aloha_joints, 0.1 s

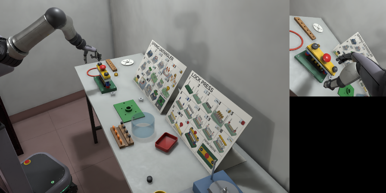R joints 138 40 25 116 69 55 -75, 508 -213 205, -1 -2 -100, 87 -50 0, 66, tips 13 0 104, 20 79 105, 6 78 105, -8 34 55. Torso joints 810. Base. Camera -415 -1300 887, 66 50 -57, 59 -81 -2
[2.411, 0.690, 0.442, 2.033, 1.198, 0.952, -1.303, 0.82, 0.013, 0.000, 0.104, 0.020, 0.079, 0.105, 0.006, 0.078, 0.105, -0.008, 0.034, 0.055, 0.810, 0.000, 0.000, 0.000]

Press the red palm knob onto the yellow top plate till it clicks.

done
